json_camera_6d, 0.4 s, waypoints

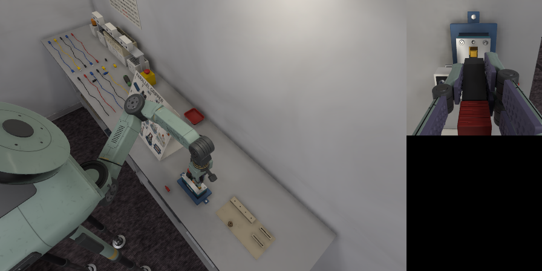R -14 189 1010, -3 59 81, -77 50 -40, 21. Base. Camera 1094, 3 -59 -81
{"arm": {"position": [-0.014, 0.189, 1.010], "rotation": [0.641, 0.634, -0.434, -0.767, 0.504, -0.396], "gripper": 0.021}, "base": [0.000, 0.000, 0.000]}

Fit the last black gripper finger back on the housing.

{"arm": {"position": [-0.015, 0.209, 1.038], "rotation": [0.634, 0.633, -0.444, -0.773, 0.493, -0.399], "gripper": 0.000}, "base": [0.000, 0.000, 0.000]}
